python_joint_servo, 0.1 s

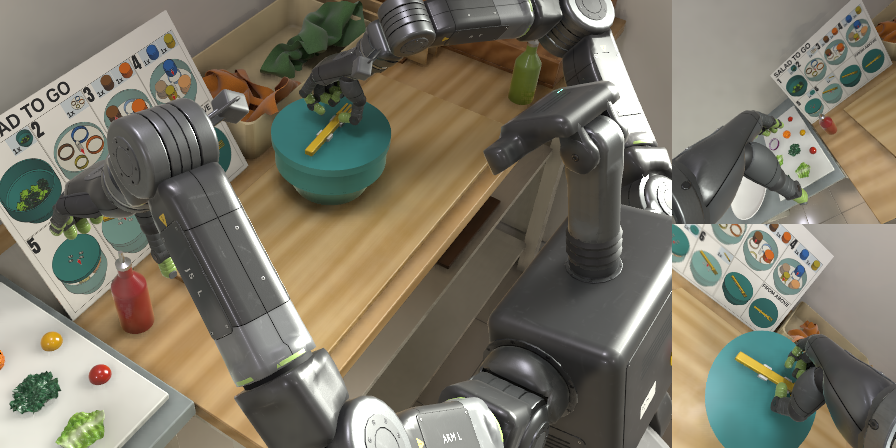R joints 139 35 -98 97 -89 74 -123, 570 -99 143, -1 6 -100, 99 15 -1, 14, tips 17 27 106, 17 67 108, 6 44 74, -10 41 65, -21 40 59. L joints 5 129 46 75 117 -90 14, 471 399 334, 0 0 -100, -100 0 0, 96, tips 15 12 123, 21 -106 124, 4 -106 125, -13 -107 122, -28 -104 102. Torso joints 128. Base. Camera -46 742 962, 41 -57 -71, -80 -60 2
right.servo_j([2.425, 0.614, -1.714, 1.694, -1.554, 1.295, -2.153])
right.gripper.move(0.014)
right.move_thumb(0.017, 0.027, 0.106)
right.move_index(0.017, 0.067, 0.108)
right.move_middle(0.006, 0.044, 0.074)
right.move_ring(-0.010, 0.041, 0.065)
right.move_little(-0.021, 0.040, 0.059)
left.servo_j([0.090, 2.255, 0.811, 1.306, 2.037, -1.575, 0.243])
left.gripper.move(0.096)
left.move_thumb(0.015, 0.012, 0.123)
left.move_index(0.021, -0.106, 0.124)
left.move_middle(0.004, -0.106, 0.125)
left.move_ring(-0.013, -0.107, 0.122)
left.move_little(-0.028, -0.104, 0.102)
torso.move(0.128)
base.move(0.000, 0.000, 0.000)

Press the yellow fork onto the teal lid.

right.servo_j([2.479, 0.648, -1.679, 1.690, -1.501, 1.366, -2.190])
right.gripper.move(0.019)
right.move_thumb(0.017, 0.023, 0.106)
right.move_index(0.016, 0.071, 0.108)
right.move_middle(0.006, 0.043, 0.074)
left.servo_j([0.090, 2.255, 0.811, 1.307, 2.037, -1.575, 0.244])
